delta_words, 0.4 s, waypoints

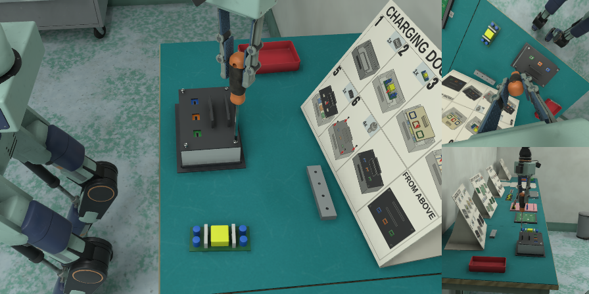R 30 445 587, 0 100 0, -82 0 57, 31. Base. Camera 687, 0 74 68, 100 0 0

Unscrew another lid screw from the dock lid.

R left 2 down 10 away 2 cw 23 close 30 B500500500
